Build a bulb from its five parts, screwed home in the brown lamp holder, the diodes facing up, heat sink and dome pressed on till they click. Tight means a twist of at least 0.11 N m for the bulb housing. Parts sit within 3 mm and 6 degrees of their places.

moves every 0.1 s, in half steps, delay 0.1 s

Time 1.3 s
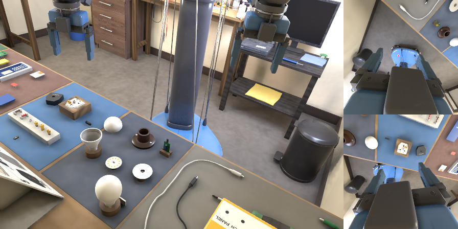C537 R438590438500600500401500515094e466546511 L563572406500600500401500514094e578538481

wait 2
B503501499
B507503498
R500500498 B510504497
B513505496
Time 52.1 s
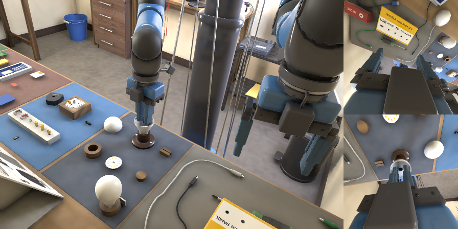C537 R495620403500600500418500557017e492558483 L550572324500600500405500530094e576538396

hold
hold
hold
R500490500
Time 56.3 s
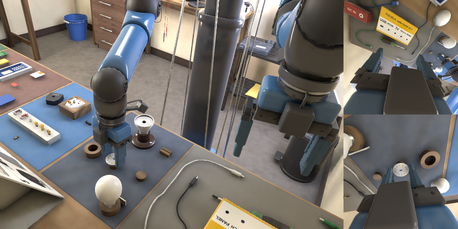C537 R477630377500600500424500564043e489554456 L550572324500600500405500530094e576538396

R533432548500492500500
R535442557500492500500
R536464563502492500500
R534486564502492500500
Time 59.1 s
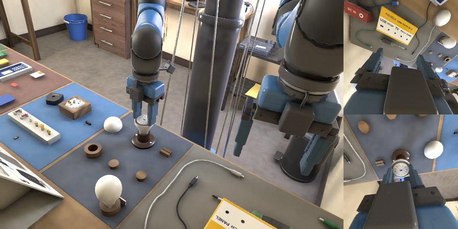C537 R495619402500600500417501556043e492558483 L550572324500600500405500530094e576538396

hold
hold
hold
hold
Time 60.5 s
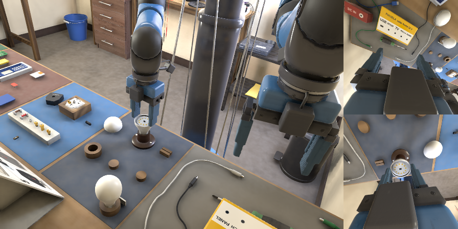C537 R494616403500600500417500556052e492558483 L550572324500600500405500530094e576538396

R441498535
R426504540
R420510543
R429530539502500502500
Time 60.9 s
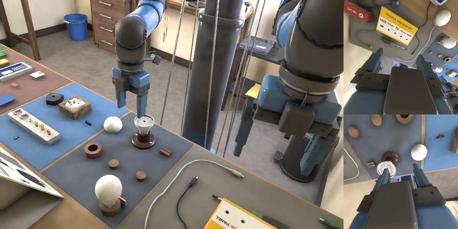C537 R480616410501600499417501556077e494557490 L550572324500600500405500530094e576538396

R444546529
R463544518
R480534511
R491518507
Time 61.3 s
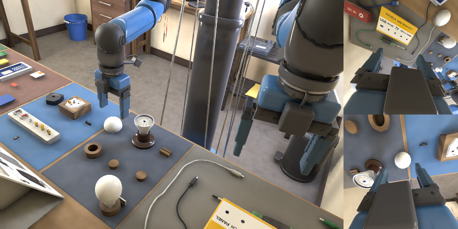C537 R470623416501600500417500556077e496557491 L550572324500600500405500530094e576538396

hold
hold
R500500500
hold
hold
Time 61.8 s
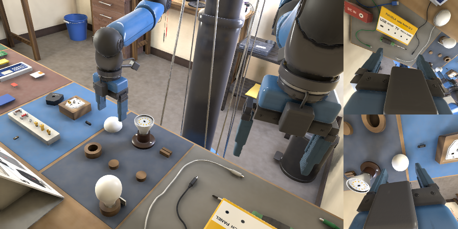C537 R468626417500600500417500556077e496557491 L550572324500600500405500530094e576538396

hold
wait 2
R502518500
R502538500
R502542498
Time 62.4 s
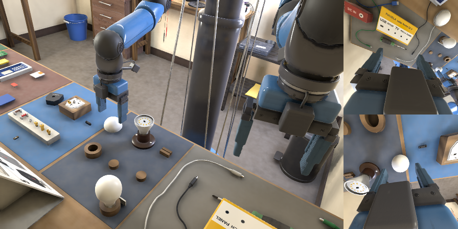C537 R469629417500600500417500556077e496557490 L550572324500600500405500530094e576538396

R500536498
R500530500
R500524502
R500514500
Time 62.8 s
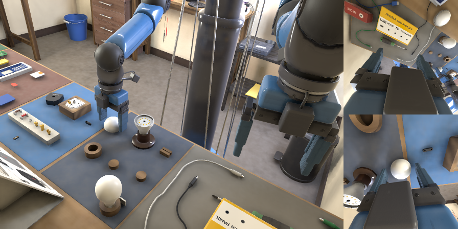C537 R469637416500600500417500556077e495557489 L550572324500600500405500530094e576538396

R500506500
hold
hold
R500500500500500500474
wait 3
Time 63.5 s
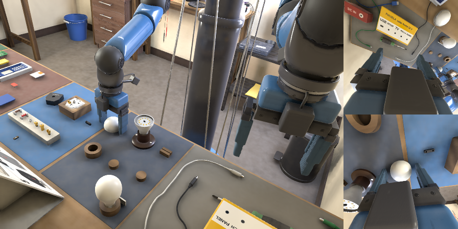C537 R469638416500600500417500556077e495557488 L550572324500600500405500530094e576538396

hold
hold
hold
hold
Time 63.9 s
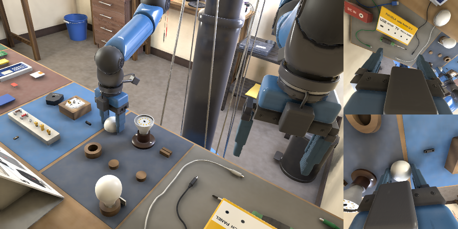C537 R469638416500600500417500556055e495557488 L550572324500600500405500530094e576538396

hold
R500498502500500500495
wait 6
R502480500
R502458498
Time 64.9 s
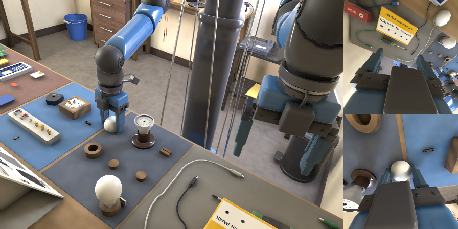C537 R469638417500600500417500556055e495557488 L550572324500600500405500530094e576538396

R509438495
R518426491
R527422484
R536426480
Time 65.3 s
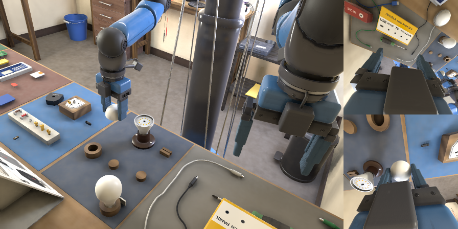C537 R471623415500600500418500557055e496557491 L550572324500600500405500530094e576538396

R544444465
R551468452
R552488442
R550500443
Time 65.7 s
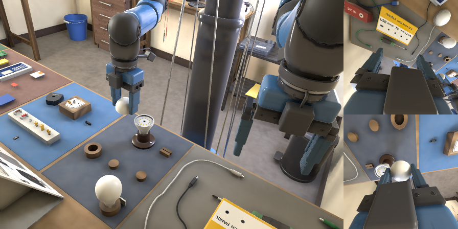C537 R483613405499600500417499556055e493558484 L550572324500600500405500530094e576538396

R540502456
R527500472
R513500486
hold
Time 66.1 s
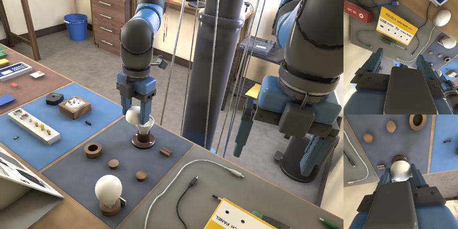C537 R489613398500600500417499556055e492558477 L550572324500600500405500530094e576538396

R500500502
hold
hold
hold
hold
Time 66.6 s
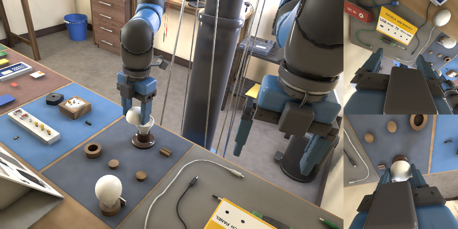C537 R489613398500600500417500556055e492558477 L550572324500600500405500530094e576538396

hold
hold
R509504508
R516508513
R518508513
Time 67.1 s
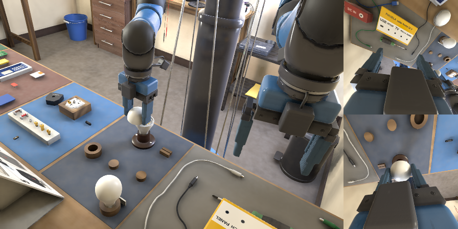C537 R490614399500600500417500557055e492558478 L550572324500600500405500530094e576538396

R516508513
R514506511
R511506508
R507506507
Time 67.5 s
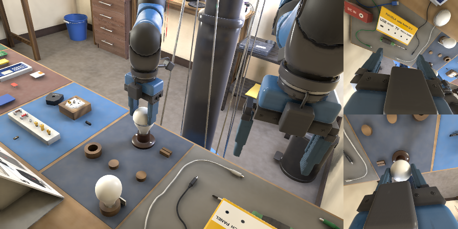C537 R494616401500600500417500556055e492558481 L550572324500600500405500530094e576538396

R505506507
R504506503
R502506500
R500508500
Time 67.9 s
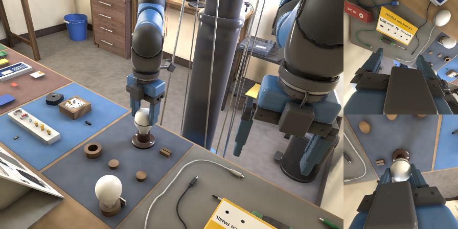C537 R495617402500600500417500556055e492558482 L550572324500600500405500530094e576538396

R500508500
R500508500
R500508500
R500510502
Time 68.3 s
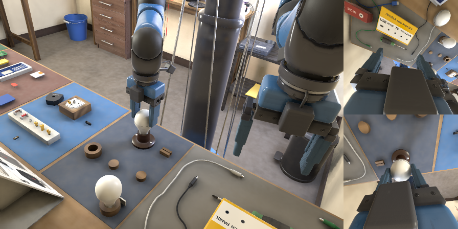C537 R495619402500600500417500556055e492558482 L550572324500600500405500530094e576538396

R502508500
hold
hold
R502502502
R502498502500502500522
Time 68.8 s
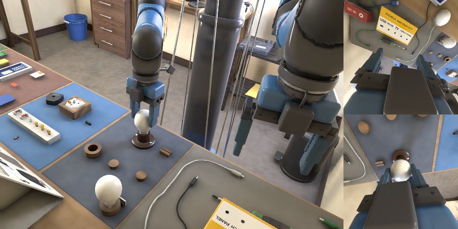C537 R495619402500600500417500557055e492558482 L550572324500600500405500530094e576538396

hold
hold
hold
hold
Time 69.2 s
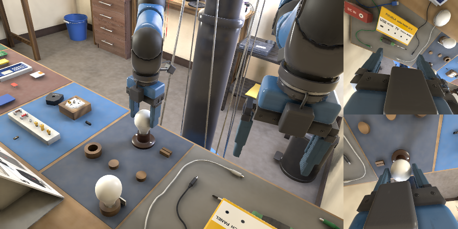C537 R495619402500600500418500557076e492558482 L550572324500600500405500530094e576538396

R500498500
R500494498
R500474498
R502450502
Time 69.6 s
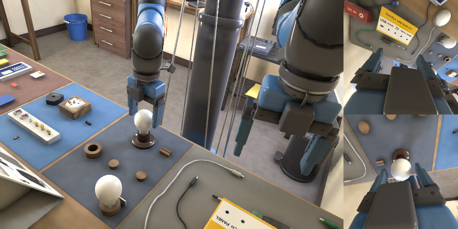C537 R495617402500600500418500557077e492558482 L550572324500600500405500530094e576538396

R508434513
R518432527500500500517
R533442548
R542456562
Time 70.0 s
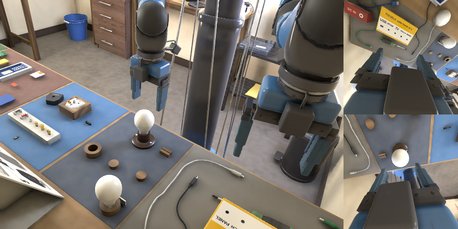C537 R498603406500600499418500557077e492558484 L550572324500600500405500530094e576538396

R535470555
R524482538
R513492518
hold
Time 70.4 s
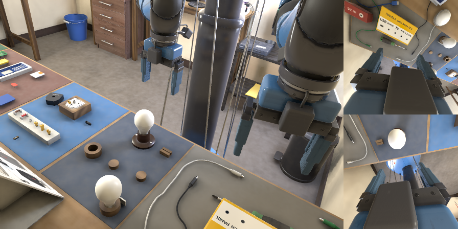C537 R505597417499600500418500557094e490557493 L550572324500600500405500530094e576538396

R500500500
hold
hold
hold
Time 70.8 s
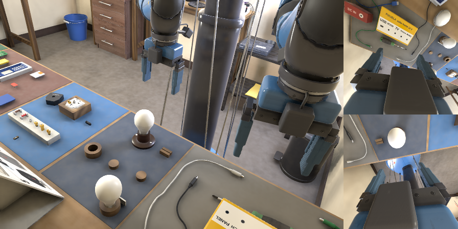C537 R505597417500600500418500557094e490557493 L550572324500600500405500530094e576538396

hold
hold
hold
hold
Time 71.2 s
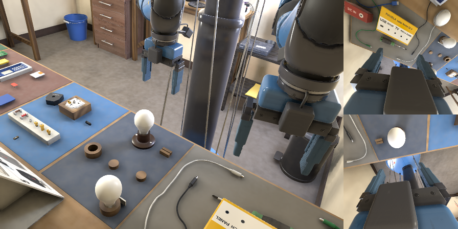C537 R505597417500600500418500557094e490557493 L550572324500600500405500530094e576538396

hold
hold
hold
hold
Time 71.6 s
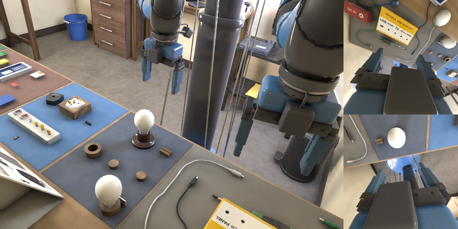C537 R505597417500600500418500557094e490557493 L550572324500600500405500530094e576538396

done
